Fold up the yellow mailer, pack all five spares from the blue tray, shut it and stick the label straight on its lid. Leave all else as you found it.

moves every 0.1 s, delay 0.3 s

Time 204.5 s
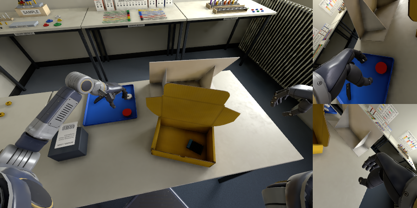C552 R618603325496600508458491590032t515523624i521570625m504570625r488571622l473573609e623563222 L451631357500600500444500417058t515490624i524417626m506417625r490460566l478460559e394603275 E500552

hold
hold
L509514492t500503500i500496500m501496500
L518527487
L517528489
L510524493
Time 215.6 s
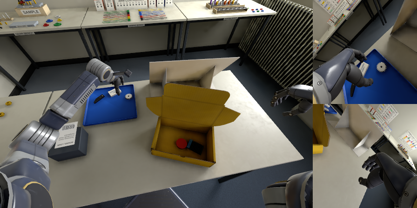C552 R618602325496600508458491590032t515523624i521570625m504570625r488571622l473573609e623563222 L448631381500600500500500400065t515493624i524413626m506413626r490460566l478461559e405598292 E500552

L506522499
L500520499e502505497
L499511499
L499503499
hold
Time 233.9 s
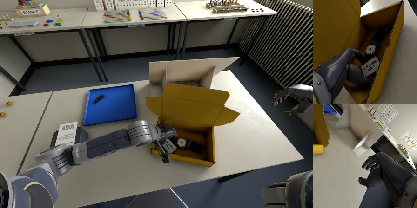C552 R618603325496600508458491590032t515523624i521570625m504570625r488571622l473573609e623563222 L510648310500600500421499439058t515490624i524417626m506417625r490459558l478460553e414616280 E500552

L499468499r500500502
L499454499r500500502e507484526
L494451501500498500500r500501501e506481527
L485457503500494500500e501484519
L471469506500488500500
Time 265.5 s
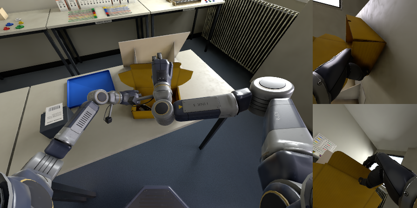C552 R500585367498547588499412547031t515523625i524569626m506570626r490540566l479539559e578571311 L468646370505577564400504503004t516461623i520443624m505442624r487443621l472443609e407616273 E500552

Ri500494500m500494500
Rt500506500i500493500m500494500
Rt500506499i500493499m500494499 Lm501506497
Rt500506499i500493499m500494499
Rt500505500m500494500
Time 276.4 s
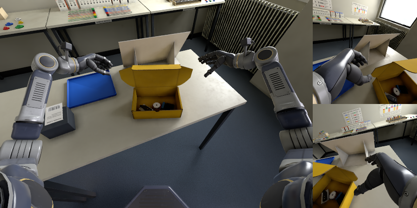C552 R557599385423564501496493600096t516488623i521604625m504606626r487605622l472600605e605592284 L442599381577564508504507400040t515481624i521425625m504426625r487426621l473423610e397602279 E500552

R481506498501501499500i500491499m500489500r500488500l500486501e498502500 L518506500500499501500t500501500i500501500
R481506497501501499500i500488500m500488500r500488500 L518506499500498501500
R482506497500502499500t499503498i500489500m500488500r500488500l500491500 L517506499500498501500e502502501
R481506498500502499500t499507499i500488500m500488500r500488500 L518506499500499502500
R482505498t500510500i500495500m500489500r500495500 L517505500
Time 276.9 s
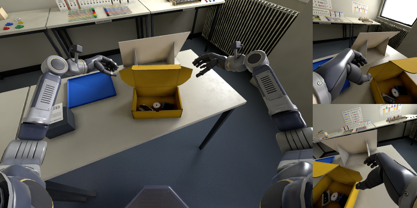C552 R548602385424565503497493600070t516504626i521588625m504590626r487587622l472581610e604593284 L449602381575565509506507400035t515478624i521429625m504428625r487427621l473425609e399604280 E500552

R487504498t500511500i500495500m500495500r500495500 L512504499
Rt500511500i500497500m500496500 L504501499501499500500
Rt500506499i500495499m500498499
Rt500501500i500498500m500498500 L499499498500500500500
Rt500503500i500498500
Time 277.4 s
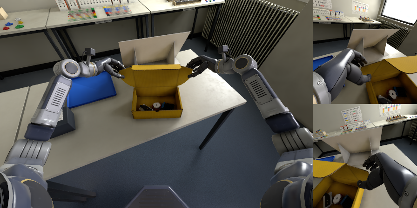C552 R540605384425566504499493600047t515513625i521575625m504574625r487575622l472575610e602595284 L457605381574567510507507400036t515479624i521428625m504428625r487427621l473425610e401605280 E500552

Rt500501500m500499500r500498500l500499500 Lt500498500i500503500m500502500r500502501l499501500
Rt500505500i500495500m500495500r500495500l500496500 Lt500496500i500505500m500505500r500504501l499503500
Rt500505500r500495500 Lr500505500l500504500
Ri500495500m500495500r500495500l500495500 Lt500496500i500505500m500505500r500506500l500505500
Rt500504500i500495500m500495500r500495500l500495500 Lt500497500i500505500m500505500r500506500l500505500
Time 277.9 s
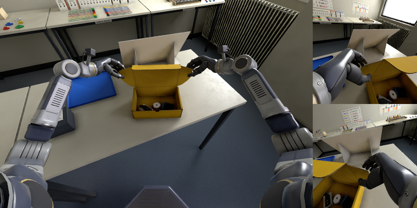C552 R540605384425566504499493600036t515520624i521571625m504572625r488572622l472575610e602595284 L457605381574567511508507401034t515478624i521430625m504429625r487428622l473426610e401605280 E500552

Rt500504500i500495500m500495500r500495500l500495500 Lt500497500i500505500m500505500r500505500l500505500
Rt500504500i500495500m500495500r500495500l500495500 Lt500497500i500505500m500505500r500506500l500506500
Rt500505500i500495500m500495500r500495500l500494500 Lt500496500i500505500m500505500r500506500l500506500
Rt500505500i500495500m500495500r500495500l500494500 Li500505500m500505500r500506500l500506500
Rt500505500i500495500m500495500r500495500l501494500 Lt500496500i500506500m500505500r500506500l500506500
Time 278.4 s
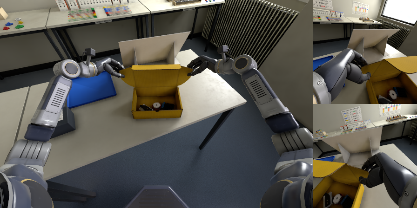C552 R540605384425566504499493600023t515526624i521564625m504564625r488565622l472568610e602595284 L457605381574567511508507401022t515474624i521437625m504436625r487436622l472432610e401605280 E500552

Rt500505500i500495500m500495500r500495500l501494500 Lt500496500i500506500m500505500r500506500l500506500
Rt500505500i500495500m500495500r500495500l500494500 Lt500496500i500506500m500505500r500506500l500506500
Rt500505500i500494500m500495500r500495500l500494500 Lt500496500i500505500m500505500l500506500
Rt500505500m500495500r500495500 Lt500496500m500504500
Rt500505500 Lt500496500
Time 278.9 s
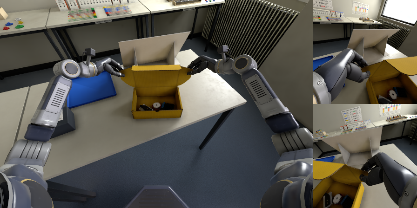C552 R540605384425566504499493600007t515534624i521556626m504556625r487556622l473558610e602595284 L457605381574567511508507401008t515468624i521446626m504445625r487445622l472442610e401605280 E500552

Rt501512496i500493497m500498498r500498499l500495499
Rt503526488i499487494m500495496r501496498 Lt501489496i500509497m500503498r501503499l500504499
Rt505537479i498481490m500491494r501494497 Lt502476490i499516493m500507496r501505498
Rt505535481 Lt504465481i498522489m501511494r501506497
Ri497479490m501490495 Lt504466482l500501500
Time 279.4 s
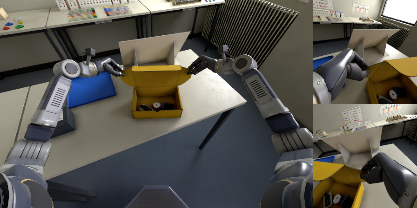C552 R540605384425566504499493600000t515537625i521551626m504552625r487552622l472551609e602595284 L457604381574567511508507401001t515464625i521449626m504448626r487448622l472447610e401605280 E500552

Rt504534482 Lt505466482i500522489
R500499497500506500500 L500500497500494500500
R500500495500513500500i497479489 L501500495500487499500
R500500493500517501500 L501500493500484499500
R499500493500517501500e506503489 L502500493500483499500
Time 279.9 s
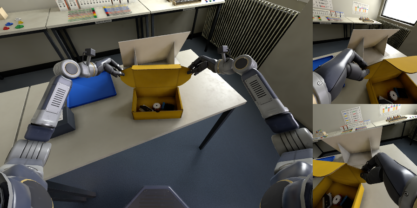C552 R540605384425566504499492600000t516539624i522551626m504551625r487551622l472549609e602595284 L457605381574567511508507401000t516462624i521450625m506450625r487450621l472451609e401605280 E500552

R499500493500517501500e503504491 L502500494500482498500
R498501493499518502500e497510493 L503501493500482498500
R498501492499518502500 L503501492500483499500
R497501491500518501500 L504501492499483499500e514511498
R496501492500518501500 L505501492499482498500e516510500
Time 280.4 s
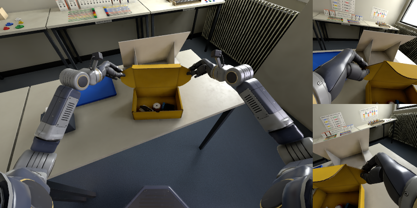C552 R540605382429565528531492595000t516539624i521550625m505551625r487552622l472549609e605598277 L457605379568565534539507408000t516462624i521451625m506450625r487449621l472451609e404612275 E500552

R496501491499518502500 L505502491500482498500e518510501
R495502491499518502500 L506502491500482498500
R494502491500518502500 L508502491499482498500
R492502490500518502500 L509502491499482498500
R490502490499518502500e480506513 L511502491499482498500
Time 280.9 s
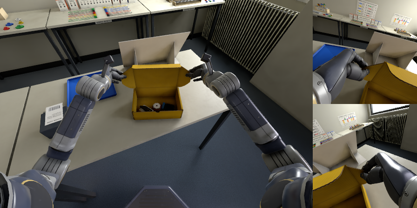C552 R539605379441563550561494579000t515539624i521550625m505552625r487553622l472549609e598608275 L459605376554563555567507426000t516462624i521451625m506449625r487449622l472451609e412619273 E500552

R487502490499518502500r501493497 L514502491499482498500
R484502489499518501500 L518502491500483498500
R478502490499516501500 L523502493500485499500
R472501493499513501500 L528501495500487499500e522489527
R477501496500508501500 L523501497499492499500r501502500
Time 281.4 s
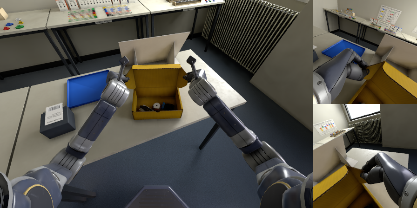C552 R535605374460561568584496554000t516539624i521551625m505551625r487551622l472549609e587614280 L463605371535562570588504453000t516462623i521450625m506450625r487450621l472451609e422621278 E500552

R487501498i497475488m500492496 L513501499
R492501498 Lt501467482i498525487
Lt501467483i498525488r500501499
Rt501533482i497476488 L506501499
R494504494501497500500 L506505494502503500500
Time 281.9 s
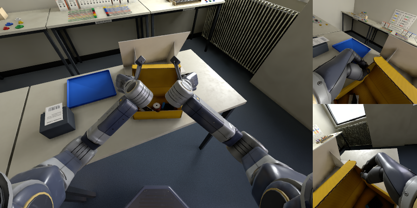C552 R528605372473561575593496537000t517540624i521554626m505551625r488546619l472549609e575613289 L470605370522562576595503470000t518462624i521448626m506450625r488454620l472451609e431618287 E500552

R494509486505497500500 L506509487506503500500i497526487
R494513482508497501500e507515476 L506513483507503500500
R494514482508496501500 L506515483508503500500i497525488
R494516483507496500500 L507516484508503500500
R494517484507497500500t500532483i497475488 L507518485507503501500
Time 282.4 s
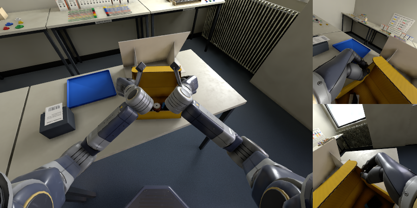C552 R528607368473556578593494536000t518540624i522554626m505551625r488546619l472549609e576615285 L471607366521556580596505471000t518461624i521448626m506450625r488455619l472451609e431620283 E500552

R494519486507497500500 L506519486507503501500
R494520487507497500500 L506520487507503500500e502512465
R495522488507497500500i498474487 L506522489507503501500e504510464
R495523490506497500500e505505478 L505522490507503501500e509509461
R495518493504497500500 L506517494504503500500e509506472
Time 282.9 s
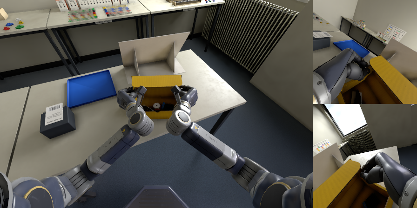C552 R528613362472543586593489536000t517540624i521554626m504551625r488546619l472549609e578624270 L471613359521544587596510472000t518462624i522448626m506451625r488455619l472451609e431629266 E500552

Lt499467483m499508496
Ri498473487 L506505500
hold
Rt500532483i498474488 Lm500506497
Rt499530485i498476489m500493496r500500501 Lt499469484i496523489m501504497
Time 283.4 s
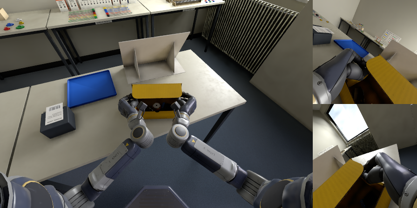C552 R528620358471531591593485534000t517540624i521554626m504551625r488546619l472549609e579626261 L471620356521533592595513473000t518462624i522448626m505451624r488455619l472451609e434633251 E500552

R496503500498498499500t498524489i498479491m500494497r500501501 L503503500499502501500t497475488i497520491m501502498r500499501
R498503500499499500500t497520491i498481492m500496498 L502502500t496479490i497518492m501501499r500498501
R499502500500499500500t497517493i498482493 L501501500499501500500t496482492i497517493
R499501499500499499500t495516493i496484493m500498499 L499501499t496484494i498516494m500501500
R498500498t494516494m500499500r500501501 L500501499499501500500t495484494i496515494r500499501
Rt496514494i499485494m500499500 Lt494484494i494512495m500500501
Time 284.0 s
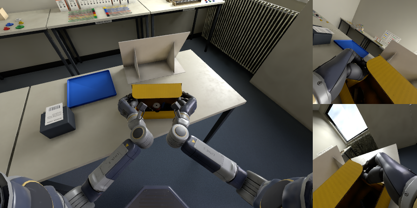C552 R529620358472531591593486533000t518539624i526553627m504550624r488546620l472549609e579627260 L471620355521532592596514474000t517462624i522447626m504451624r488454620l472451609e434633249 E500552

Rt497514495i500486495 Lt497484494i498512495
Rt497514495 Lt498485494
Rt497513495m500499499 Lt498485495
Rt497511496i498489496 Lt498486495
Rt499504499i499496499m501500500
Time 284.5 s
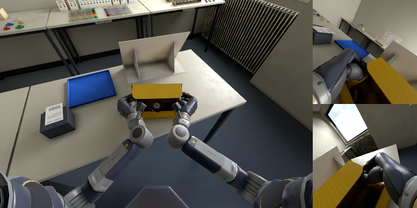C552 R529619357472530591593485533000t515538624i522553626m504550625r488548621l472549609e580627259 L470619355520532593596513475000t515464624i520449625m504451625r488452621l472451609e434633249 E500552

Rt500499500i500501500m500501500r500501500l500501500
Rt500498500i500502500m500502500r500502500l500502500
Rt499497500i500503500m499503500r500504500l500504500
Rt499497499i500508501m500505500r500505500l499505500 Lt498487495
Rt499490499i500511498m500513500r500512500l499516501
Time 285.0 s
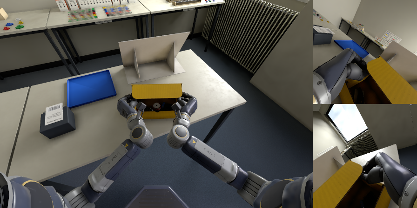C552 R529619357472530591593485533001t516536625i522554627m504551625r488548621l472549609e580626259 L470619355521532593596513474000t515463624i519448626m504450625r488452621l472451609e435633249 E500552

Rt499482500i500524497m500518501r500522501l499520501
Rt500477500i500532494m500519501r500524501l500524501
Rt500481500i499532495m500520501r500524500l501522500
Rt500489500i499513500m500515500
Rt500496500i499499503r500509500l502506499
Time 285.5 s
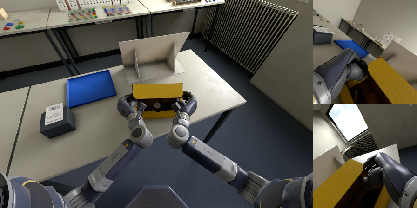C552 R528620357471531591593485534030t515523625i522569625m504567625r488566622l471568610e580626259 L470619355521532593596513474000t515463624i519449626m504450625r488452621l472451609e435633249 E500552

Ri500493503l501503499
hold
hold
R503497492l500501500
R506494483
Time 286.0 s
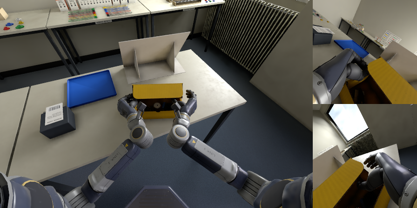C552 R529620357471531591593485534062t515508625i521587625m504585626r488586622l473586609e580626260 L470619355521532592596513474000t515463624i519449626m504450625r488452621l472451609e435633249 E500552

R514490478499499499500
R522489479498497497500
R533488486495494494500
R541487494492491491500e555461491
R531484498489488488500e548458497
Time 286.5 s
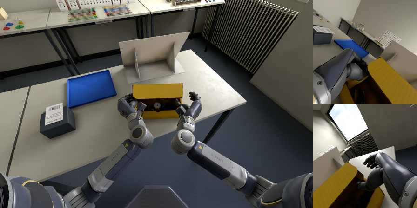C552 R533617350471533590592484536062t515508625i521586625m504585626r488586622l472588609e585625256 L471619355521532592596513474000t515463624i519449626m504450625r488452621l472451609e435633249 E500552

R513479498487486486500e534462507
R495474499487485485500e523465523
R484471499486484484500e516464538
R480471499486484484500e510460546
R478472499486484484500e506455548
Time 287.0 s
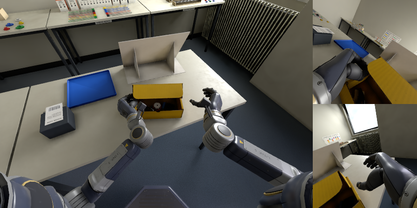C552 R546610347463552577580476555062t515508625i521586625m504585626r488586622l472588609e608606254 L470619355521532592596513474000t515463624i519449626m504450625r488452621l472451609e434633249 E500552

R475474500486484484500e498453549
R471477502486484484500e489454549
R463483504486485485500e476458552
R454488507487486486500e465463553
R446493509488486487500e455468550
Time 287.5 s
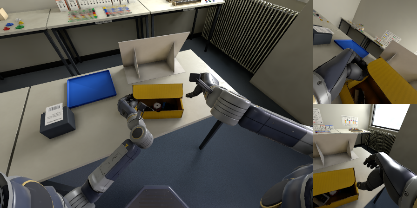C552 R534595346465583545548475584062t515508625i521586625m504585626r488586622l472588609e613583278 L470619355521532592596513474000t515463624i519449626m504450625r488452621l472451609e434633249 E500552

R441497511488486487500e448471545
R440499512489486487500e440476539
R439499512489487487500e437480531
R440500512489487487500e433483524
R443500511490487488500e434485516
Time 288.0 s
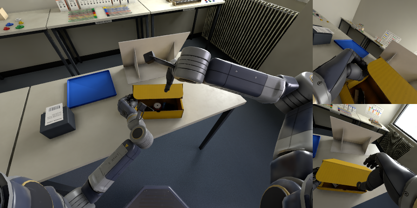C552 R507591350482597515517489598062t515508625i521586625m504585626r488586622l472588609e592563305 L471620355521532592596513474000t515464624i519449626m504450625r488452621l472451609e435633248 E500552

R463500506494492493500
hold
R502501500
R503501500
R501501500500500500500
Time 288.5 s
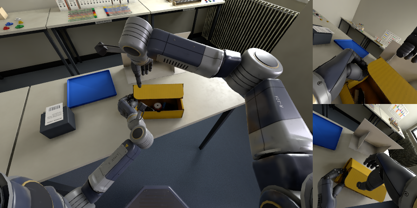C552 R482591355500600495497505600062t515508625i521586625m504585626r488586622l472588609e560554317 L471619355521532592596513474000t515464624i519449626m504451625r488452621l472451609e435633248 E500552

R501510499501499500500
R503521498502499500500
R505524498502499500500
R504522498502499500500e507510499
R502518498
